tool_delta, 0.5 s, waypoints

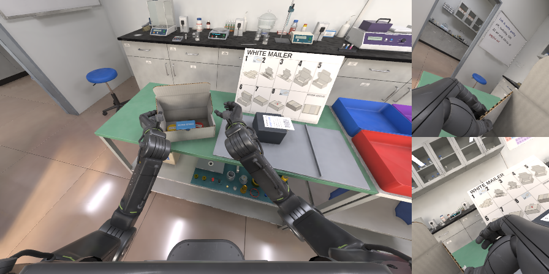R 60 316 429, -60 28 75, 76 -11 65, 37, tips 12 15 104, 18 64 105, 3 65 105, -10 65 102, -23 67 92. L -194 344 439, 26 22 94, 96 5 -27, 2, tips 13 -29 104, 18 -43 106, 3 -45 105, -11 -41 102, -23 -48 91. Base. Head 0 48. Camera 1272, 0 75 67, 100 0 0

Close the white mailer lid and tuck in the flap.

R517530490521480466514t500493500i500507500m500507500r500507500l500508500 L500501501499500500498t500497499i500505498m500500500r500500500l500501499 B500500500 E499500
